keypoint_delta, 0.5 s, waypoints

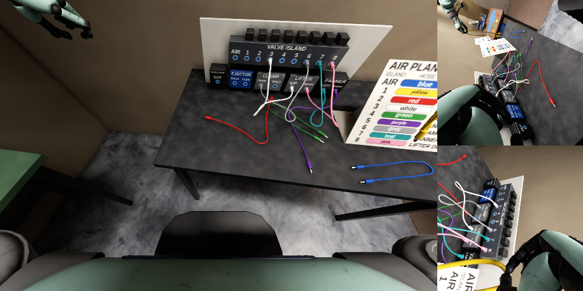R 528 92 317, 36 85 39, -73 -1 69, 0, tips 14 30 91, 16 44 92, 5 38 53. L -295 140 356, 0 91 42, -100 0 0, 12, tips 14 -22 90, 14 -57 91, 6 -36 62. Base. Head 0 52. Camera 519, -1 85 53, 100 1 0

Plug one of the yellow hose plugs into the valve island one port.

R488495504505500496499500502t501509495i502491494m500500500 L489504502496499500505498500t500500500i500500500m500500500 B531592551 E500500
